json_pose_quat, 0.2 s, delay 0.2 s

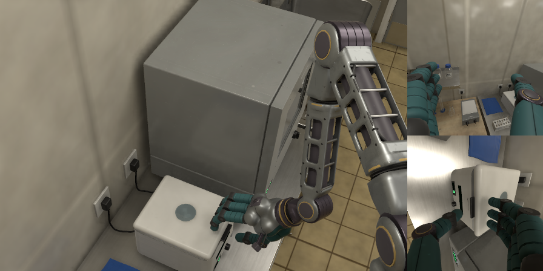R 210 -635 199, 46 -46 -76, 54 -54 65, 71, tips 0 -51 232, 37 48 235, 0 48 235, -37 48 235. L 582 1 821, 52 -85 -7, -85 -52 5, 202, tips 0 120 232, 37 -117 234, 0 -117 234, -37 -117 234. Camera 633 119 1572, -25 -63 -74, -94 34 3
{"right": {"position": [0.210, -0.635, 0.199], "rotation": [0.318, 0.867, 0.362, 0.130], "gripper": 0.071, "thumb": [0.000, -0.051, 0.232], "index": [0.037, 0.048, 0.235], "middle": [0.000, 0.048, 0.235], "ring": [-0.037, 0.048, 0.235]}, "left": {"position": [0.582, 0.001, 0.821], "rotation": [0.350, 0.646, -0.344, 0.584], "gripper": 0.202, "thumb": [0.000, 0.120, 0.232], "index": [0.037, -0.117, 0.234], "middle": [0.000, -0.117, 0.234], "ring": [-0.037, -0.117, 0.234]}}

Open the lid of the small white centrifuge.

{"right": {"position": [0.233, -0.644, 0.188]}, "left": {"rotation": [0.350, 0.646, -0.344, 0.585]}}
